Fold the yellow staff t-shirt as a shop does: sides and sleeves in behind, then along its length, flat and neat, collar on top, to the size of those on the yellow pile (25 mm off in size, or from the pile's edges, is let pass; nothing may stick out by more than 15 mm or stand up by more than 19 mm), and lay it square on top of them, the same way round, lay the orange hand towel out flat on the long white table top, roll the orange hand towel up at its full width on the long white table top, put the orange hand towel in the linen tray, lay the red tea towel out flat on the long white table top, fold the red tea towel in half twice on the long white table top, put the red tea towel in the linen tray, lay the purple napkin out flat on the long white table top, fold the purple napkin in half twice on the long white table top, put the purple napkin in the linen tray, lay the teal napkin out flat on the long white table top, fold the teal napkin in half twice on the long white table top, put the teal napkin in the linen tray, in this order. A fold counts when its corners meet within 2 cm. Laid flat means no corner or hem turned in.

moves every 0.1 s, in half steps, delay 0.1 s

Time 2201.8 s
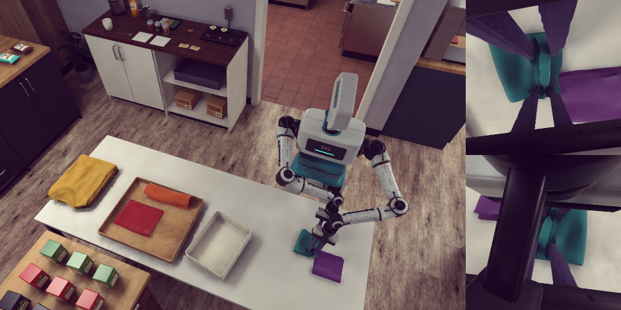C550 R621926447473586456409492540027e570846496 L610925427471593479590519460032e701846450

R508500498498500494513 L508498496494500486509
R510498496498500494500 L510500496496500486500
R510498496498500494508 L510500496496500486508
R508498496498500494500 L508498496494500486500
R508498498498500494500 L508498498494500486500
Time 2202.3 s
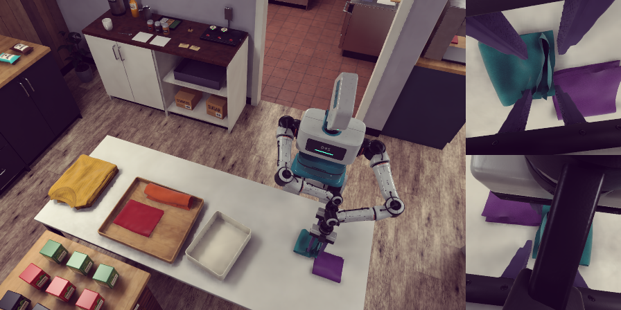C550 R623926446478586455409498540048e568846497 L613925426484595474591504459049e696845449

R506498500498500496500
R502500500
L502500498
hold
L500500500
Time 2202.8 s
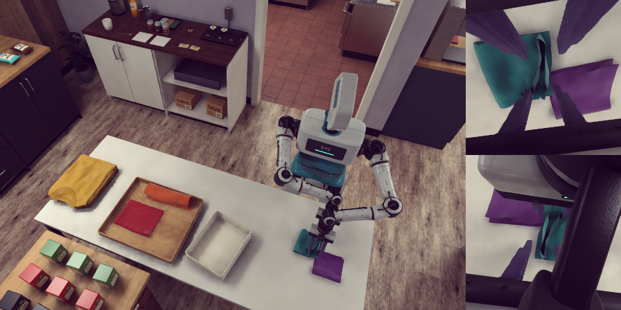C550 R624926446480586454408500540048e568847497 L613925426487595472591501459049e694844449

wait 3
R502500500496500490500e482496502 L500492500
R506500498492500480500 L500484500
R506500498492500478500 L500480500
R508500500492500478500 L500482500
R508500498492500476500 L500482500
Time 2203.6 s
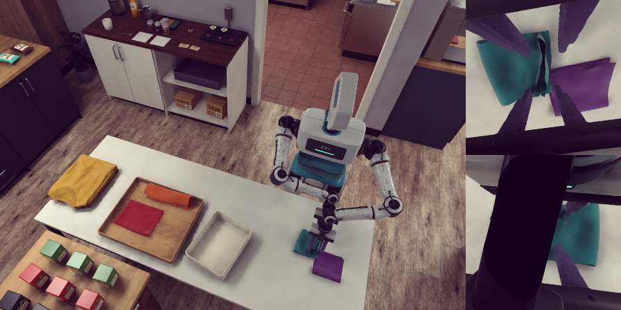C550 R625926445491586449410514540048e560848499 L613921426487595472591501459049e695842449

R508502498492500478500 L500482500500500498509
R510502496496500488500 L496484500504500496500
R516502494498500496500 L492486500508500496518
R520504492 L494486498508500498500
R518506492e520498494 L494486498508500498510
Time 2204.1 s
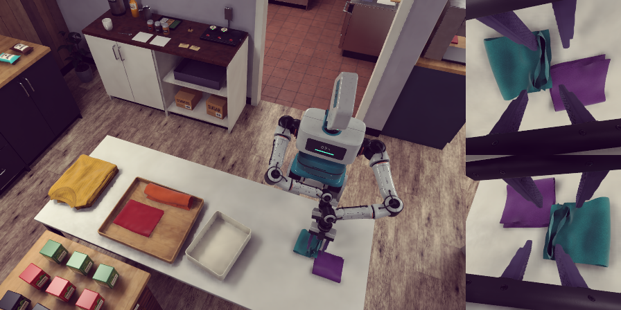C550 R629926444502583445412527539048e557851500 L612917426489596476591500459067e692840448

R518504492 L494486500508500496500
R516500494 L492488500508500496500
R510490500 L496492500
R502476504
R498470506 L500500500
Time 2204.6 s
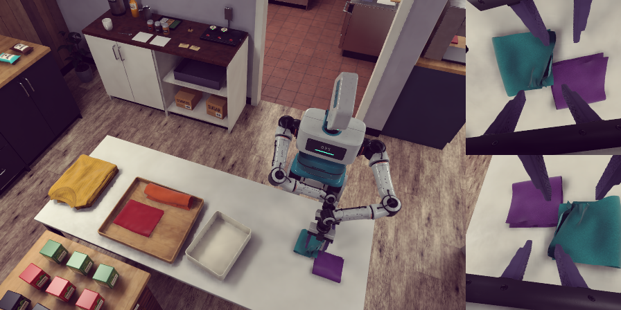C550 R632925443502583445412527539048e560849499 L611914426491598481591500459077e690839448

R498468508
R498468508
R496472506
R498484504
hold
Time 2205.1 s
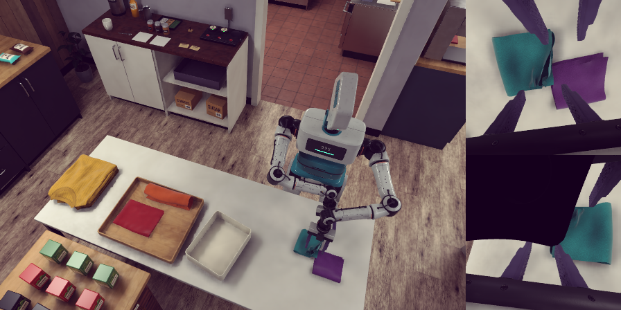C550 R632917445502583445412528539048e558846499 L611914425491598481591500459077e690839448

R500500500
hold
hold
hold
R474504500502496508491e488486498 L496502502506500508481
R448510503502492516482e476480500 L490504502512500516461
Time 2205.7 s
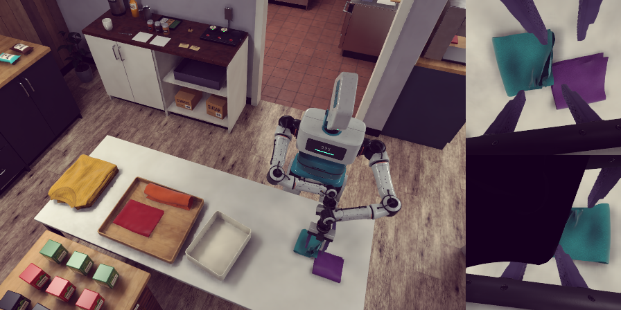C550 R629917445500584445411525538048e557845498 L610914426489598483591503459077e691839448

R440512505502492518500e472484504 L490504502514500518500
R440512505502494518473e474486506 L488502500514502520460
R440512505502494518500 L490504502514502520465
R438512505502492520492 L490502502514502520464
R438512505502492520500 L490504502516502518500
